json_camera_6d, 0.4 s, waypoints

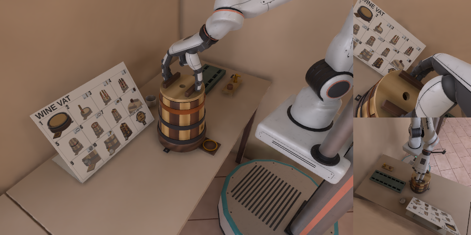R 22 -135 866, 1 73 68, -84 -37 41, 106, tips 22 2 177, 34 130 178, 9 130 178, -14 61 79, -31 59 72. Camera 1533, 0 -73 -68
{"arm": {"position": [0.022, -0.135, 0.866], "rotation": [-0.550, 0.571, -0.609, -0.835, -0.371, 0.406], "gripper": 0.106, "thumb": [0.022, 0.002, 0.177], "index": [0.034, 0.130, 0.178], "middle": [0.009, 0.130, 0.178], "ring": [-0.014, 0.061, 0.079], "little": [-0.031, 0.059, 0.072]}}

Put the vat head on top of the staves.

{"arm": {"position": [0.023, -0.131, 0.870], "rotation": [-0.550, 0.571, -0.610, -0.835, -0.372, 0.405], "gripper": 0.091, "thumb": [0.023, 0.027, 0.177], "index": [0.033, 0.117, 0.179], "middle": [0.009, 0.116, 0.177], "ring": [-0.015, 0.060, 0.079], "little": [-0.030, 0.059, 0.072]}}
